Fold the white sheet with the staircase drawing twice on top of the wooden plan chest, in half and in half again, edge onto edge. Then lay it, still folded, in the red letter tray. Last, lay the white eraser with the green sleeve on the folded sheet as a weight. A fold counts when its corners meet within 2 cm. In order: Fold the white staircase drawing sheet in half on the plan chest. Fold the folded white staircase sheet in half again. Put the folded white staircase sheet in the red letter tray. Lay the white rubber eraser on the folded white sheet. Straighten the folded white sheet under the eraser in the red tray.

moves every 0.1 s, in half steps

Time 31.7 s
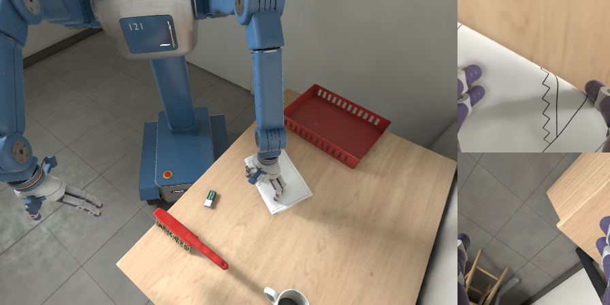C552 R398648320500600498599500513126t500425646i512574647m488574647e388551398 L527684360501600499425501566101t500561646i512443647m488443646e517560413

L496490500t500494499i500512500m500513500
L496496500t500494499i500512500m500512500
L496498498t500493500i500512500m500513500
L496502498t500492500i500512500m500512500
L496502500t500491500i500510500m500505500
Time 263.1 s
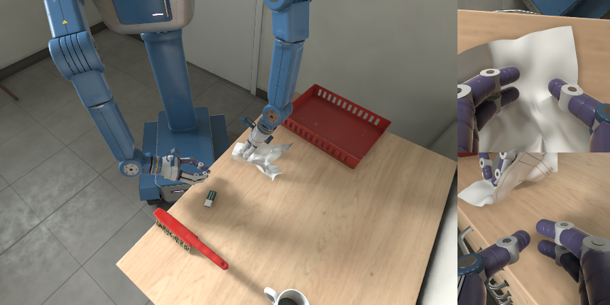C552 R478683373591541512518487402006t500488645i512511647m488511647e410583397 L516688398467594509556512582028t500523645i512478647m488478646e533553416

L502506504
hold
hold
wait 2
L500496506
hold
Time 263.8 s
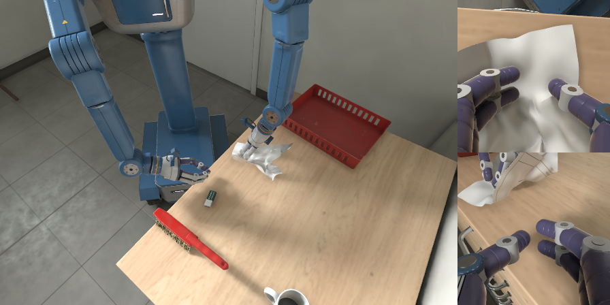C552 R478683373591540512518487403006t500488645i512511647m488511647e410583397 L516688398467594509556512582028t500523645i512478647m488478646e533554416

L502496504
hold
hold
hold
L498508504
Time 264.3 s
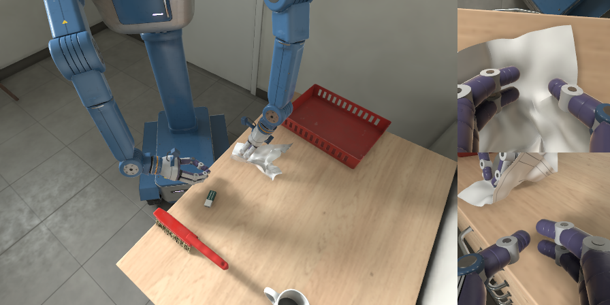C552 R478683373591540512518487402006t500488645i512511647m488511647e410583397 L516688398467594509556512582028t500523645i512478647m488478646e533553416

L496518506
L498520506
L500516504
L502512502
L500510502
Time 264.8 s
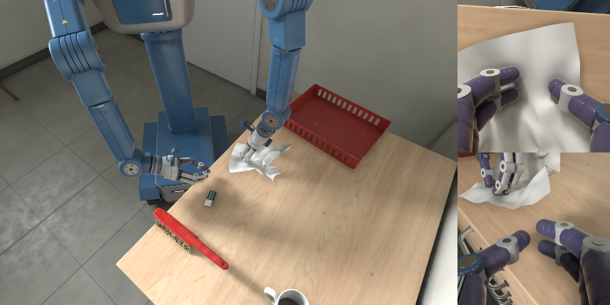C552 R478683373591540512518487403006t500488645i512511647m488511647e410583397 L516692399467594509556512582028t500523645i512478647m488478646e532557415

L500508500500498500500m500501500
L498508498500494500500t500500501
L494508492498488500500t500498500i500502500m500502500
L490508488498484500500t500494499i500505499m500504499
L486508482498480502500t500490497i500508498m500506498
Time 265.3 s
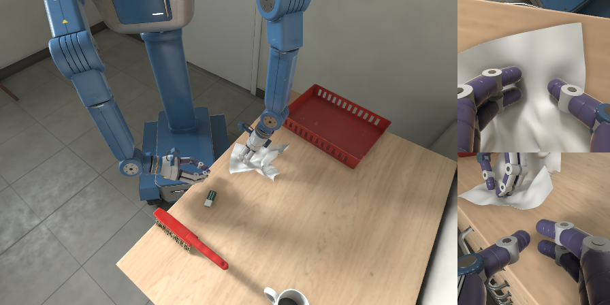C552 R478683373591540512518487403006t500488645i512511647m488511647e410583397 L514693396467594507548511587023t500521644i512481646m488482645e530557414

L484506478498476502500
L482506476498472500500t500496499i500503499m500502500
L478504474498470500500t500499501i500500501m500500501
L476502474498468502500t500501502i500499501m500498502
L474504472498468502500
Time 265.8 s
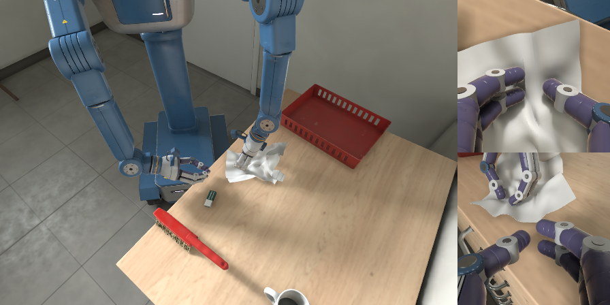C552 R478683373591540512518487403006t500488645i512511647m488511647e410583397 L510693390466594499527511596017t500518644i512483646m488484645e526558411

L476504472498474500500
L480504472498480500500t500501501
L484504474t500501501
L488504476
L494504484t500501501
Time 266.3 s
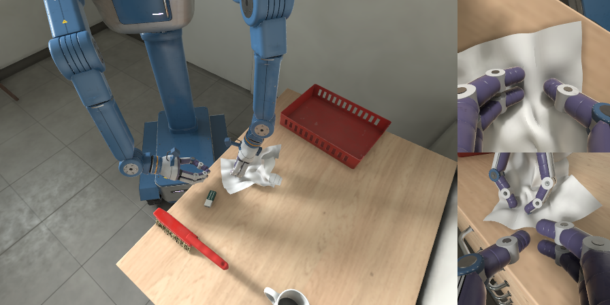C552 R478683373591540512518487403006t500488645i512511647m488511647e410583397 L505693382466594494513511598018t500519644i512483646m488483646e520558409

L496504490
hold
L498506500m500499500
Lt500501500
hold
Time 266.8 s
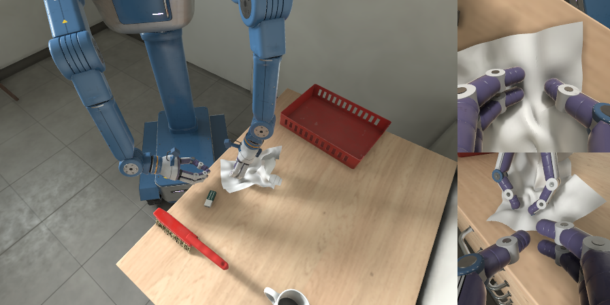C552 R478683373591540512518487403006t500488645i512511647m488511647e410583397 L505693381466594494513511598019t500520645i512483646m488483646e520558408

hold
hold
Lt500500501i500499500
hold
hold
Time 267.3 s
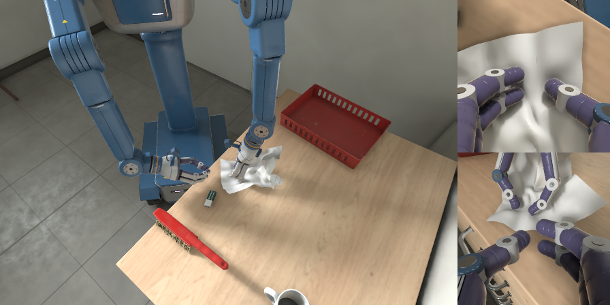C552 R478683373591540512518487403006t500488645i512511647m488511647e410583397 L505693380466594494513511598020t500520644i512483646m488483646e520558408

hold
hold
hold
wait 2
R508494522502500500500t500492500i500509500m500508500
R517492536504502500500t500480500i500521500m500520500
